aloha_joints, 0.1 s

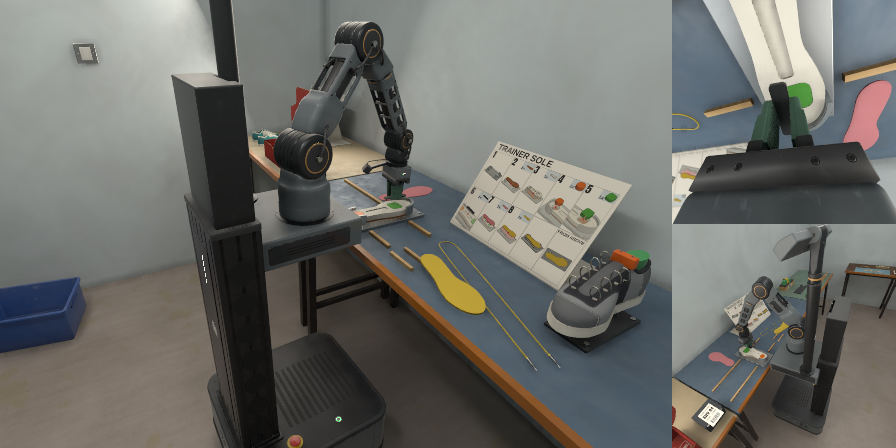R joints -12 31 121 -1 28 22, 436 79 88, 1 0 -100, 17 99 0, 17. Torso joints 519. Base. Camera -368 -874 599, 46 76 -45, 86 -51 1
[-0.209, 0.534, 2.109, -0.009, 0.491, 0.384, 0.18, 0.519, 0.000, 0.000, 0.000]

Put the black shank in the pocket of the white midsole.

[-0.267, 0.475, 2.263, 0.005, 0.402, 0.342, 0.00, 0.519, 0.000, 0.000, 0.000]
